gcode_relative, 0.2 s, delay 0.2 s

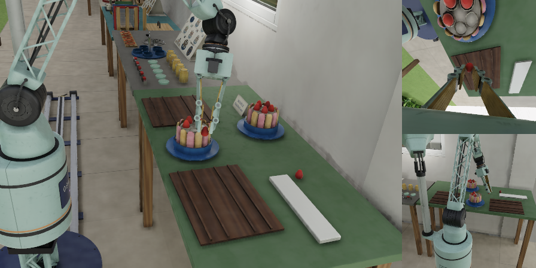R 631 -84 163, -11 -44 -89, 99 -16 -4, 25. Base. Camera 478 -1209 743, 11 87 -47, 99 -9 7

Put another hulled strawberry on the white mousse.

G91 G1 X-6.8 Y25.4 Z3.3 A0.1 B-0.5 C3.1 S22.7
